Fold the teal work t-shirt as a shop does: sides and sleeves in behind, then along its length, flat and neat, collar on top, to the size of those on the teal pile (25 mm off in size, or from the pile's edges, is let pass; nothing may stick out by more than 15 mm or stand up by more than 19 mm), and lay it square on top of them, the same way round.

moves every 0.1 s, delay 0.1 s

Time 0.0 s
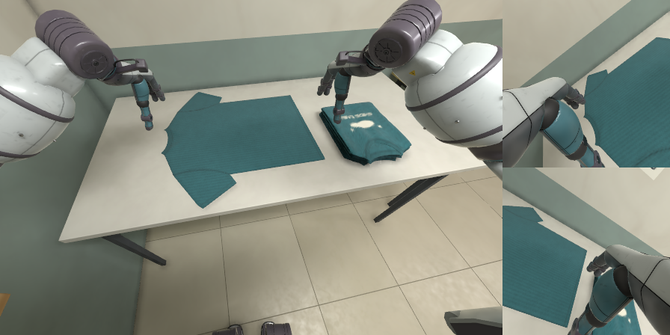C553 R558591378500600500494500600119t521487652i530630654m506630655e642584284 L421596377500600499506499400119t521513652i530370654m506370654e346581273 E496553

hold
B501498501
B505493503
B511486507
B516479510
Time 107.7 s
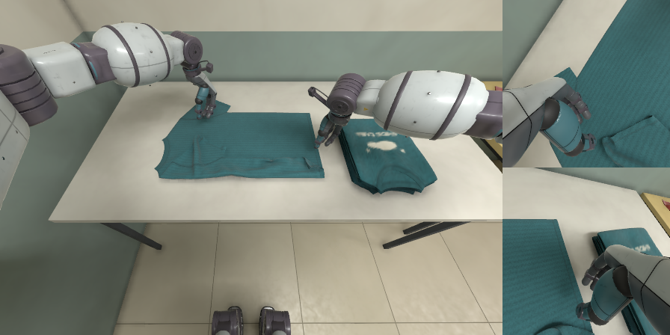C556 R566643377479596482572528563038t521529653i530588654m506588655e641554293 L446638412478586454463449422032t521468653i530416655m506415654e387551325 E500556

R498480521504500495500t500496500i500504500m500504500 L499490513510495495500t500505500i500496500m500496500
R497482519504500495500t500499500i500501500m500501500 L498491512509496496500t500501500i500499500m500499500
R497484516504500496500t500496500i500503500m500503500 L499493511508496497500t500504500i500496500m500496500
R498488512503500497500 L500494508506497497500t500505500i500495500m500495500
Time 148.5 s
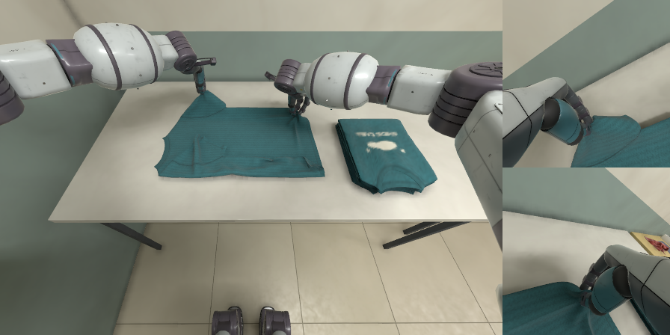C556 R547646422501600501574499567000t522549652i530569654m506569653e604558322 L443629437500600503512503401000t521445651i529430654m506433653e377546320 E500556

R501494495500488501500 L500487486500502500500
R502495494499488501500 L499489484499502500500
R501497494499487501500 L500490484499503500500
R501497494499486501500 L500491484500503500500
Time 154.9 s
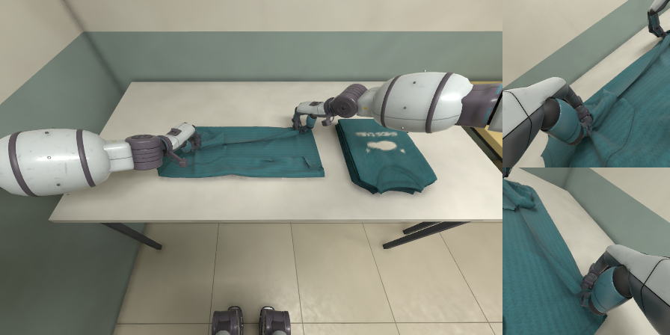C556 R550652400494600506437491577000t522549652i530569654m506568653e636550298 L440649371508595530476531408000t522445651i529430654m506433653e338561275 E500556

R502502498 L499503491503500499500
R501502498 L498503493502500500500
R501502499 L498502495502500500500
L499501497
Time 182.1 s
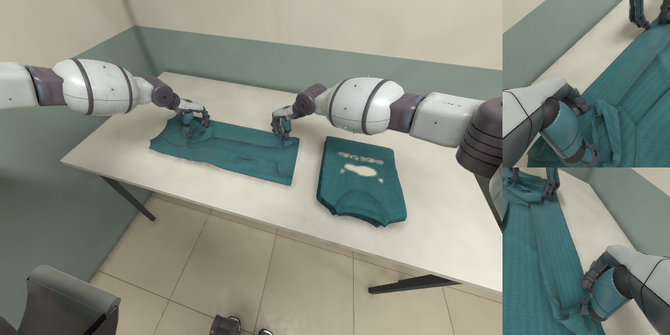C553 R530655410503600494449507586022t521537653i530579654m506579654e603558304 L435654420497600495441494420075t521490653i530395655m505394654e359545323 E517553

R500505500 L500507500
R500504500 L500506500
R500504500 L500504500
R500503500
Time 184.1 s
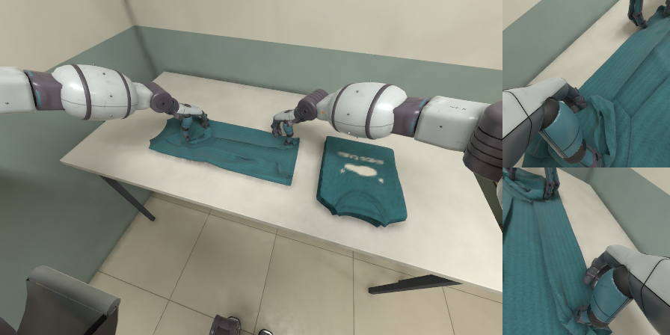C553 R532656408502600495448505585049t522522653i530593654m505590654e606557302 L433657418497600496441495420097t521501653i530384655m505384654e358545321 E517553

R502501498t500496500i501506500 L499500498501499499500t500502500
R501501498501500500500t500495500i501506500m500504500 L498501498t500504500i500495500m501495500
R501501498t500495500i500506500m500503500 L498501498t500502500i500497500
R501501499m500503500 L499501499t500505500i500496500m500495500
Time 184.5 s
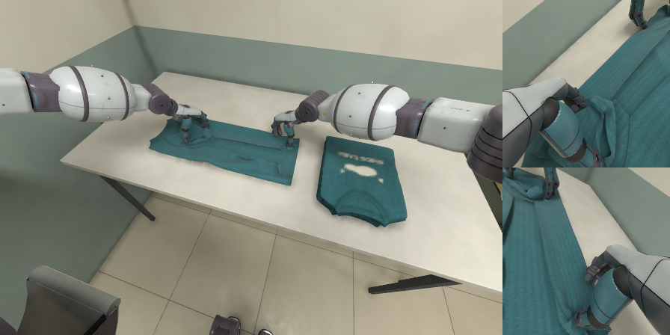C553 R532657407502600497449504586059t521518653i530598654m505595654e607557301 L432657417498600497442496419105t521505654i530379655m506379654e356545320 E517553

R501501499t500496500i500505501m500503500 L499501499i500498500m500498500
R501501499t500496500i500505501m500503500 L499500498t500505499i500496500m500496500
R501500498t500496500i500505501m500503500 L499500498t500504499
R501501498500500501500t500496500i500505500m500503500 L499500499t500504499i500496500m500495500
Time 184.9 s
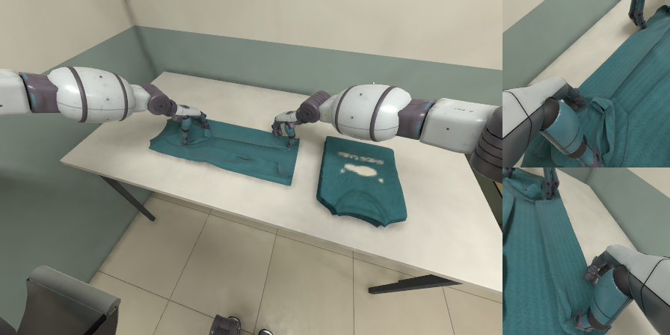C553 R533656406502600497448504586066t521513653i530602655m505598654e608557301 L432657416498600497442496419115t521510653i530374655m506375654e356545320 E517553

R501501499i500505500m501503500 L499501499t500501500i500499500m500498500
R501501499500500500500t500497500m501503500 L499500498t500502499i500497499m500496500
R501501498 L498500498
Rt500501500
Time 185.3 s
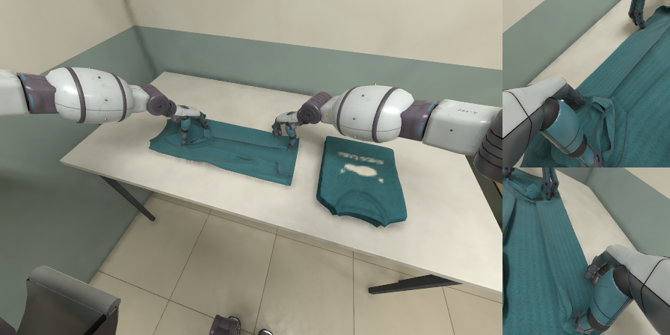C553 R533657405502600497448503586073t521510653i530606655m506602654e609557300 L431657415498600497442496419119t521513652i530373654m506371655e355545319 E517553

R500501500t500502500i500502499
Rt500507500i500497500m500498500
Rt501511500i500494500m500496500
Rt501512499i500492500m500495499
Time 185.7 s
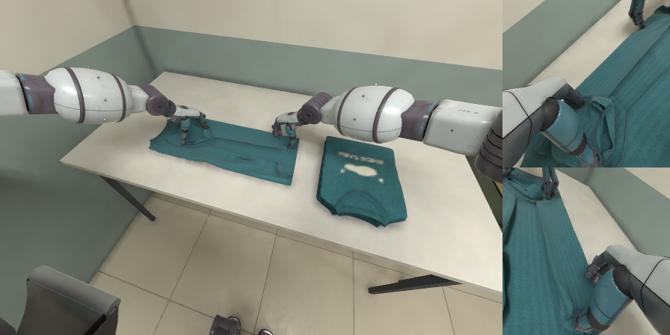C553 R533657405502600497448503586066t521516653i530605655m506601654e609557300 L431657415498600497442496419119t521514652i530372654m506370655e355545319 E517553

Rt500508500
Ri500495500m500496500
Rt499500500
Rm500497501
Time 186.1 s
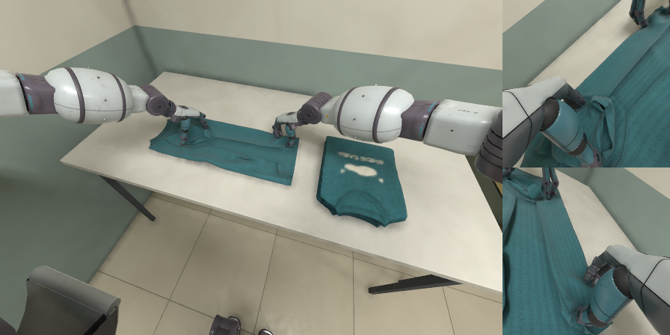C553 R533657405502600497448503586053t522524653i530598654m506595654e609557300 L431657415498600497442496419119t521514652i530372654m506370655e355545319 E517553

hold
Rm500498500
hold
Rt500499501
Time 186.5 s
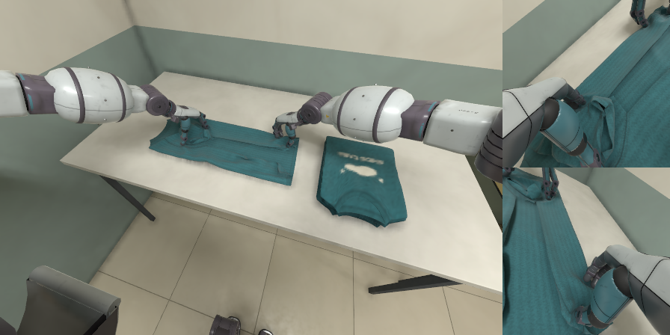C553 R533657405502600497448503586052t521523653i530598655m506593654e609557300 L431657415498600497442496419119t521514652i530372654m506370655e355545319 E517553

R501501499500500500500t500497501i500501500m500502500
R501501498i500499500
R502501498t500494500i500502500m500506500
R502501498500500500500t500498500i500498500m500502500
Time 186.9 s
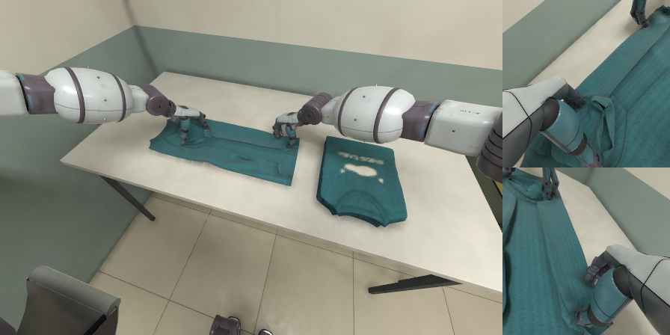C553 R534657404501600497449503586057t521520654i530599655m506596654e610557299 L431657415498600497442496419119t521514652i530372654m506370655e355545319 E517553

R502501498t500495500i500501500m500505500
R501501498t500497500i500499500m500501500
R501501497500500500500t500493499i500504500m500505500
R501501497t500496499i500501500m500501500
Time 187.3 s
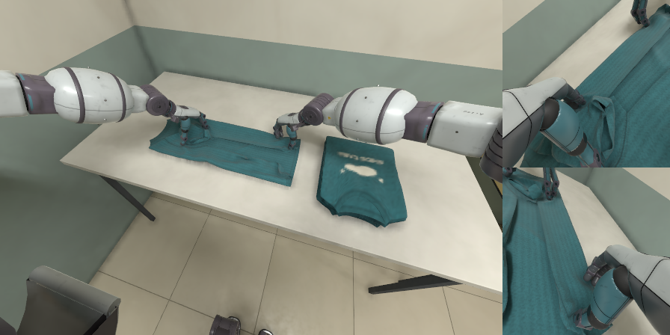C553 R534657403501600498449503586065t521515653i530601655m506600654e611557298 L431657415498600497442496419119t521514652i530372654m506370655e355545319 E517553

R502501498t501494499i500504500m500504500
R502501498500500500500t501497500m500501500
R501501497t500497501i499506500m500505500
R501500498t500501501i499503500m500501500
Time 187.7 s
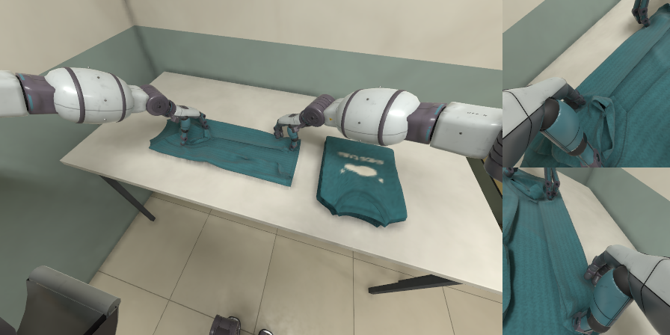C553 R535657402501600498449502586074t522510653i530605655m506603654e612557298 L431657415498600497442496419119t521514652i530372654m506370655e355545319 E517553

R502500498500500500500t500498500i500505500m500504500
R502501498t500499500
R501501498t500495500i500506500m500505500
R501501498t500499500i500502500m500502500
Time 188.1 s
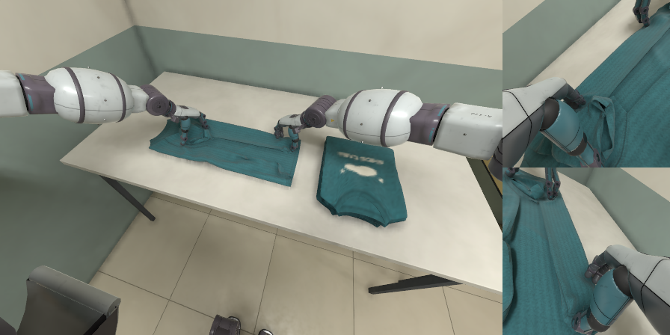C553 R536657401501600498449502586080t521508653i530611655m506608654e613557297 L431657415498600497442496419119t521514652i530372654m506370655e355545319 E517553

R501500498500500500500t500496500i500505500m500504500
R501500498t500498500i500503500m500502500
R501498498500501500500t500495500i500505500m500505500 L500497500501500500500
R501495499t500498500i500502500m500502500 L500494500501499499500
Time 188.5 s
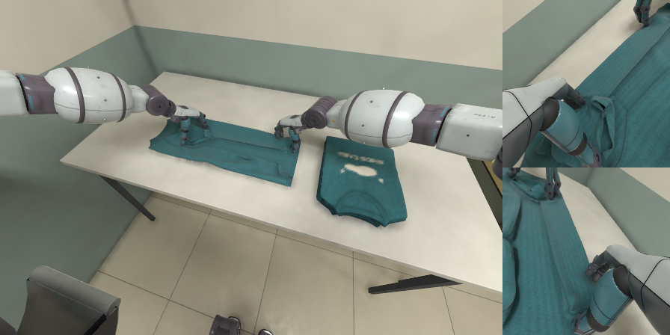C553 R536656400501600498449502586088t521505653i530615655m506612654e614556296 L431656415498600497442497419119t521514652i530373654m506370655e355545318 E517553

R501492499499502500500t500495500i500504500m500504500 L500490500
R501490498499503499500t500497500i500499500m500502500 L500488500500498500500
R501488498499503499500t500495500i500501500m500505500 L500486500501498500500
R501487498499503499500t500498500i500499500m500502500 L500485500t500499501i500499500m500501500
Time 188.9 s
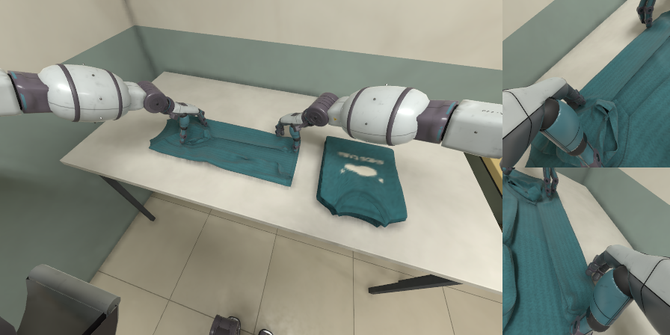C553 R536652400501600497452503588096t521500653i530617655m506616654e615553296 L431651415499600498444498417119t521514652i530373654m506370655e353544316 E517553

R501486499498503499500t500498500i500501500m500502500 L500484500501498499500t501500500i500498499m500499500e496493496
R501487498498504499500t500501500i500499500m500499500 L500484500
R501488498 L500485499500498500500t500501500m500499500
R501488499499503500500 L500486500500498500500
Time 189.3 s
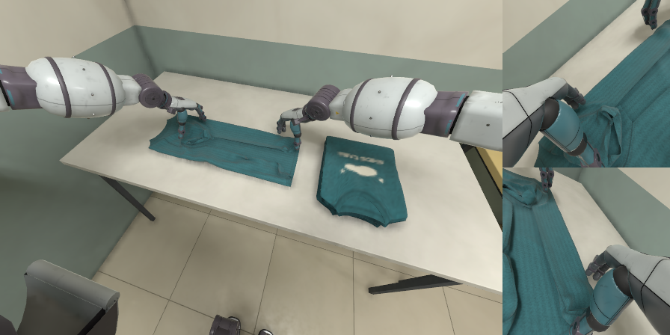C553 R537646399503600495457505590097t521499653i530617655m506617654e617549295 L431644415499600499446499416119t522513652i530371653m506370655e351541314 E517553

R500490499499503500500t500503500i500499500m500499500 L500489500501499499500
R500494499499502499500t500501500e499491501 L500492500
R500497499
R500498500t500499500
